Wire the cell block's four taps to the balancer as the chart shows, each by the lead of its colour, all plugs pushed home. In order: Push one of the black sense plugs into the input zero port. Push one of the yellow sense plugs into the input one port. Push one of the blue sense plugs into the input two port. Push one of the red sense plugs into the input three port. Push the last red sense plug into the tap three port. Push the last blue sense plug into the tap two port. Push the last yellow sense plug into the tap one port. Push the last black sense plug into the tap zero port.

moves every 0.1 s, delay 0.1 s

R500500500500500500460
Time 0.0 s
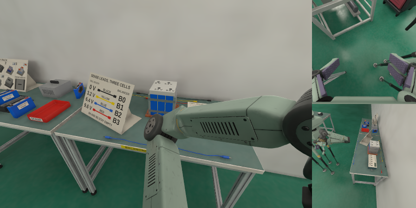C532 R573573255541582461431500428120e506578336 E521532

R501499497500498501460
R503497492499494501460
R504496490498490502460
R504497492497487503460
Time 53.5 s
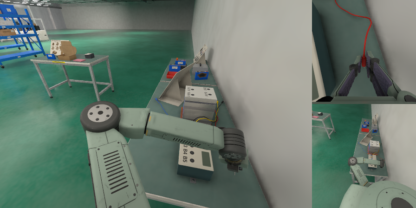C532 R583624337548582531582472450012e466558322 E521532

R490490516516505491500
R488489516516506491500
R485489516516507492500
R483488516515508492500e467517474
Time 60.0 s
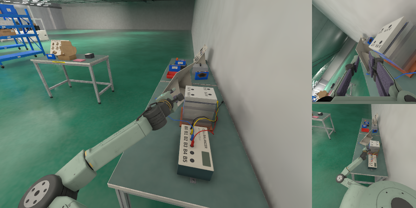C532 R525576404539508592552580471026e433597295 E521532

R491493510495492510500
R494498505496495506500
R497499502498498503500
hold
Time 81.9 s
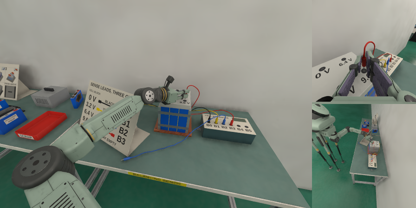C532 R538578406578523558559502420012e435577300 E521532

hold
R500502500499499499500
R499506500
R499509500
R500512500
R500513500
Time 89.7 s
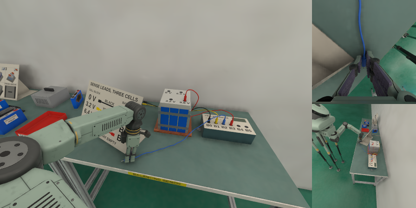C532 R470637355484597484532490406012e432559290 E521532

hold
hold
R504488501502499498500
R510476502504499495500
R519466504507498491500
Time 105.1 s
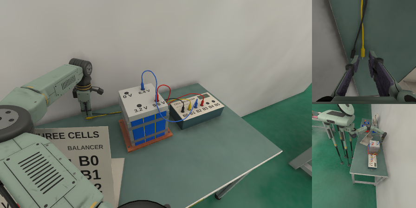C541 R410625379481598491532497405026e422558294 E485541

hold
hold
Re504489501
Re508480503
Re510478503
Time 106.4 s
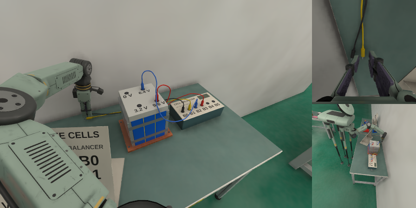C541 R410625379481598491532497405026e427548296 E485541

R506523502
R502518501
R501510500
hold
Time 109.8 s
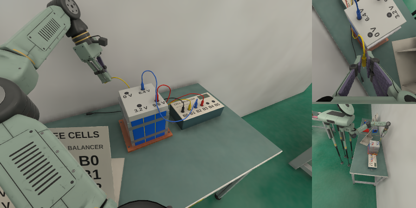C541 R450572378536593494483500402012e430543296 E485541

R519490490499512485500
R519491490499512484500
R519492489498511484500
R519493489498511485500e500508505
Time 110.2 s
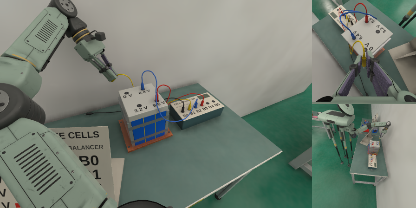C541 R458567373554583485466505406012e429548298 E485541

R518494489497511485500e502501503
R518495488497511485500e503495502
R518496487496511485500e504492500
R519497487495510485500e505490499
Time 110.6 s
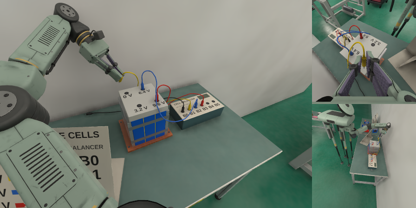C541 R466564368567569472453510412012e429549299 E485541

R519497486494509484500e505488499
R518499485493507484500e499498498
R518501483491504485500e491511495
R517504482490500486500e485515489
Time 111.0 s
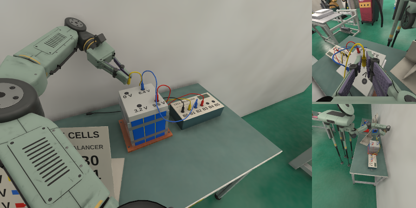C541 R474563362576549458445515418012e430546299 E485541

R515506481488496487500
R512508481488490490500e476516472
R507510484490486494500e474517466
R504512487492484498500e477511461
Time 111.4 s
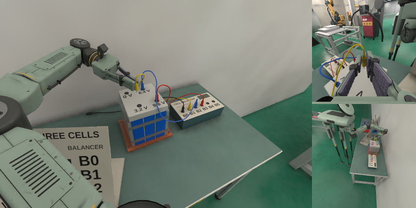C541 R481566355585528456452511413012e423552291 E485541

R502514489493483500500e482503461
R500516493495486501500e488499468
R499517496497490501500
R499511498499495501500
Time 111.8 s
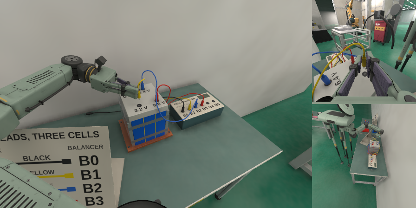C541 R482571350594522474473502404012e415554276 E485541

hold
R500500500
hold
hold
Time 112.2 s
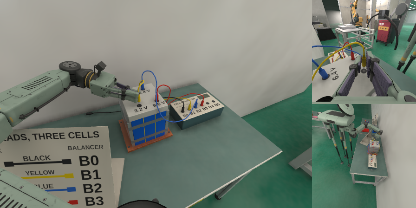C541 R482574349595523478477501403012e414555273 E485541

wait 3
R500504500
R500507500
R500510500
R500511500
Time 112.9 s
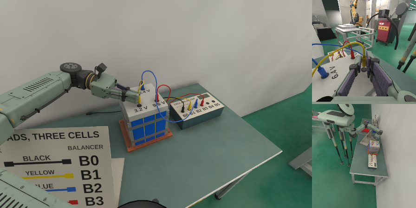C541 R482576349595523478477501403012e414555273 E485541

R500512500
R500514500
R500513500
R500513500
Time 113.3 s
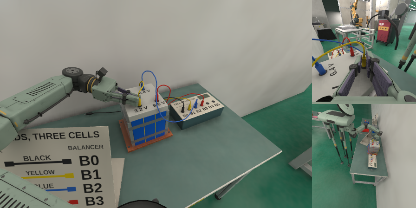C541 R482580350595521478477502403012e413559274 E485541

R501510500499500502500
hold
hold
hold
R501503500e502493500
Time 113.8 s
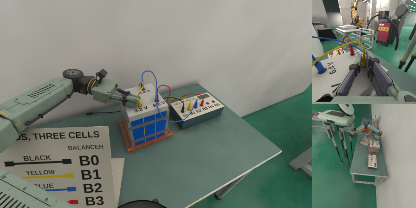C541 R482580350595521478477501403012e413560274 E485541

R501499500
R501498500
hold
hold
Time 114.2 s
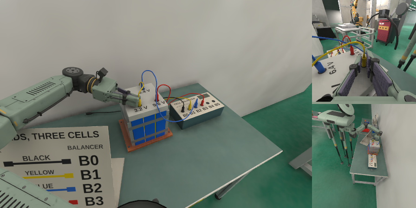C541 R482580349595523478477500403012e413557274 E485541

R501499500501500500514
hold
R500500500500500500500
hold
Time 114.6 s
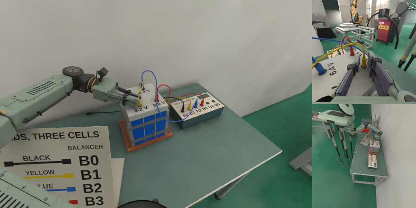C541 R482580350595523478477501403024e413557274 E485541

hold
hold
R493497502500499501500
R482492506501499502500
R470489511502497506500e504487501
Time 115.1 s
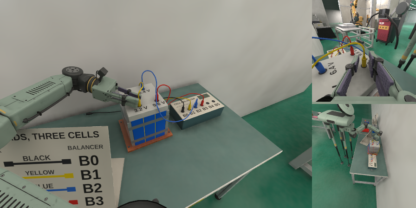C541 R481579350595524478477501403026e413557274 E485541

R459489516503495512500e507479501
R456494517504493516500e506483501
R458502517504492517500e503492500
R461510516504492518500e502494500
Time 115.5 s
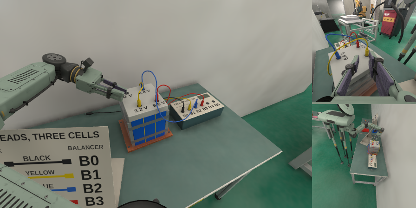C541 R466575356591538486484502401026e415551274 E485541

R465515514503493518500e503492501
R467519514502493518500e502497501
R467522514502492519500e501498501
R468525514502492519500e500499500
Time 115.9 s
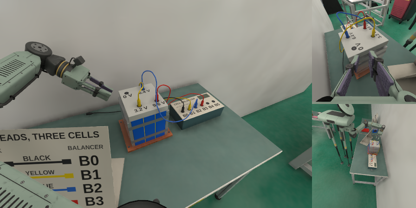C541 R450581362580561497494503400026e416549275 E485541

R469527513501493519500e500500501
R470528513500493519500e501499503
R471529513500494520500e501501503
R473529513500494520500e501502504
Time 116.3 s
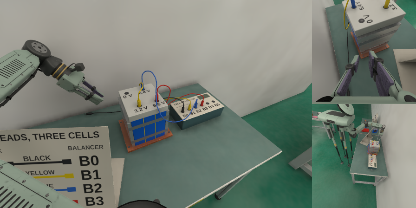C541 R437592367561579505503504400026e416549276 E485541

R473529513500494520500
R473529513500495520500
R473527514499495519500e504500510
R473526515499495520500e503505513
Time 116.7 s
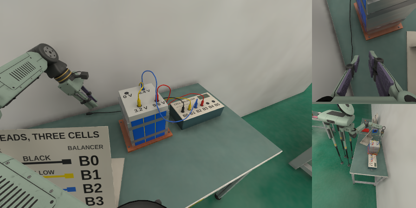C541 R425604373536593509510506401026e418549278 E485541

R473525516499495520500
R472522517499496520500
R470519519499496520500
R473516518499497518500
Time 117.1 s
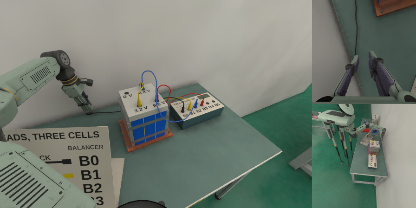C541 R414614379509599508514507401026e420550285 E485541

R480514514499498513500
R487510509500499508500
R495505504
R499501501
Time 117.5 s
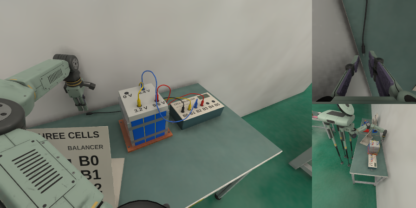C541 R404620385489599506516508402026e423551292 E485541

R500500500500500501500
hold
hold
hold
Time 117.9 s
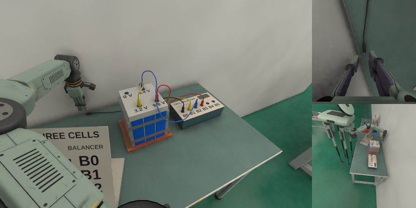C541 R404620386488599507516509402026e424551292 E485541

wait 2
R506510502500499500500
R511520504500497500500
R512526504500497500500
R509525503501497500500
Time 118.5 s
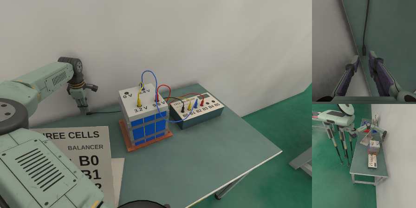C541 R406624386488599506518509402026e424552293 E485541

R505522501
R501517500
R500510500
hold
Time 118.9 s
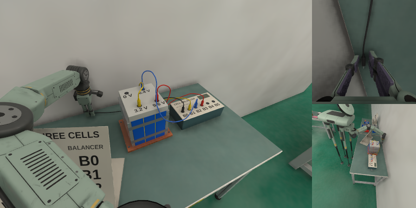C541 R409633387488599507521509403026e423556294 E485541

hold
R500503500499500500474
hold
R500503500500500500500
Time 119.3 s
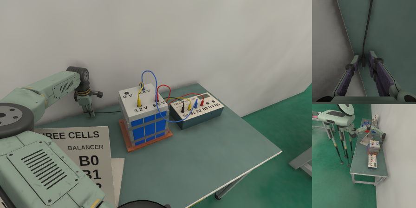C541 R409633387488599506521509403026e423557295 E485541

hold
hold
hold
hold
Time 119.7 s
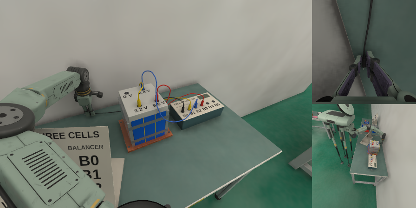C541 R409634387488599506521509403012e423557295 E485541

hold
hold
hold
R501488498500501498500
R502475493500503496500
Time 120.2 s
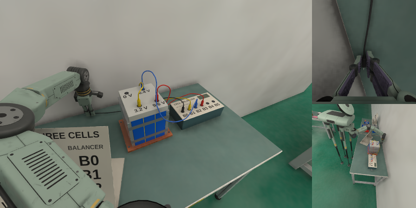C541 R409634387488599506521509403012e423557295 E485541

R503464485500507491500
R505464479499510487500
R506467478499511485500
R508472479498511485500
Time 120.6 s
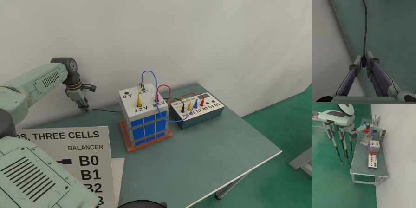C541 R411619380502600507511506401012e420552288 E485541

R508475479498511484500
R509477480497511484500
R510479480497510483500
R511480482497510483500
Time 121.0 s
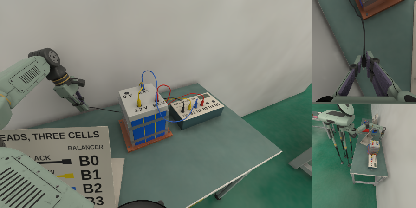C541 R414609372525597502496503400012e418553282 E485541

R512482483496509483500
R514482483495509483500
R515484485495508484500
R516484485495508483500
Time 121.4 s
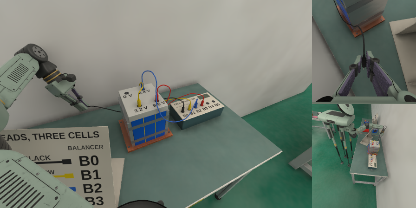C541 R419601364547588493484500401012e417556283 E485541

R518484487495507483500e502507508
R519484488495506483500e502505507
R521485490494504483500e503500507
R523484491493503482500e507488507
